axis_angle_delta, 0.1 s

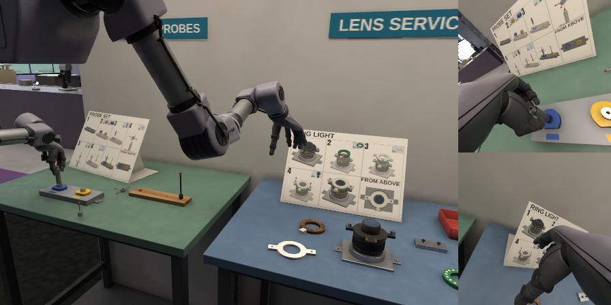R 584 -428 1120, 7 3 -100, 91 -41 5, 96, tips 15 -12 123, 26 105 124, 5 106 125, -16 106 122, -40 102 103. L 389 411 982, -1 -1 -100, -91 -41 1, 26, tips 15 -26 125, 22 -68 125, 5 -67 126, -11 -40 65, -27 -38 58. Base. Camera -449 -623 1399, 90 34 -28, 36 -93 2

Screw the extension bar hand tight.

right position: 0.0 0.0 0.0; thumb: 0.0 0.0 0.0
left position: 0.1 -0.1 0.0; rotation: 0.04 0.00 1.00 30.0; gripper: 2.5; thumb: 0.0 0.0 0.0; index: 0.0 0.0 0.0; middle: 0.0 0.0 -0.1; ring: 0.0 0.0 0.0; little: 0.0 0.0 0.1
base: 0.0 0.0 0.0
